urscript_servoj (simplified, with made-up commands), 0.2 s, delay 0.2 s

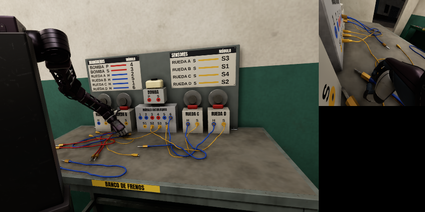R joints 61 0 121 54 -133 -48 151, 373 -451 11, 16 -41 -90, -98 -17 -10, 12, tips 14 22 91, 15 56 91, 6 37 63, -8 34 55, -18 33 50. Torso joints 885. Base. Camera -688 -199 423, 88 -41 -22, -44 -90 -7
servoj([1.0574, -0.0030, 2.1199, 0.9378, -2.3262, -0.8440, 2.6360])
rq_move(217)
set_thumb([0.014, 0.022, 0.091])
set_index([0.015, 0.056, 0.091])
set_middle([0.006, 0.037, 0.063])
set_ring([-0.008, 0.034, 0.055])
set_little([-0.018, 0.033, 0.050])
set_torso([0.885])
set_base([0.000, 0.000, 0.0000])

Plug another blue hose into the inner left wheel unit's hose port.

servoj([1.0317, 0.0021, 2.0944, 0.9035, -2.2989, -0.8608, 2.6431])
rq_move(216)
set_thumb([0.015, 0.022, 0.090])
set_index([0.014, 0.056, 0.091])
set_ring([-0.009, 0.034, 0.056])
set_little([-0.017, 0.033, 0.050])
set_torso([0.884])
set_base([0.000, 0.000, 0.0001])
